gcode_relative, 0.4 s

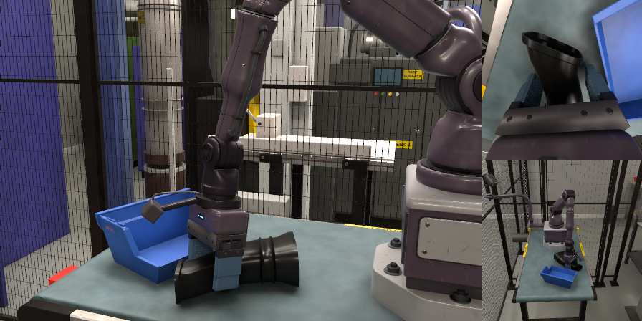R 347 102 868, 5 13 -99, 77 -63 -5, 74. Camera 93 693 1186, 32 -92 -22, -94 -33 0

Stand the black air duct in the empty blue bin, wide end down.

G91 G1 X-0.5 Y0.4 Z-5.1
